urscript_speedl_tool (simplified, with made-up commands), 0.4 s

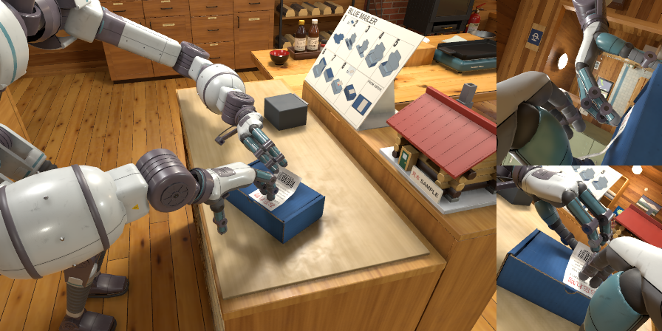R -13 533 599, 24 95 19, 76 -31 57, 110, tips 21 -7 154, 30 123 155, 6 122 155. L 65 489 700, 62 48 -62, 19 68 71, 39, tips 22 -29 153, 30 -88 155, 5 -88 154. Base. Camera 1388, 0 57 82, 100 1 0

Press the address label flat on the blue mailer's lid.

right: speedl(in_tool([-0.003, -0.001, 0.021, 0.00, 0.00, 0.00]), a=5)
right: rq_move(19)
right: set_thumb([0.000, 0.000, 0.000])
right: set_index([0.000, 0.000, 0.000])
right: set_middle([0.000, 0.003, 0.000])
left: speedl(in_tool([0.000, 0.000, 0.000, 0.00, 0.00, 0.00]), a=5)
left: rq_move(169)
left: set_thumb([-0.001, 0.002, 0.000])
left: set_index([0.000, 0.000, 0.000])
left: set_middle([0.000, 0.000, 0.000])
set_base([0.000, 0.000, 0.000])
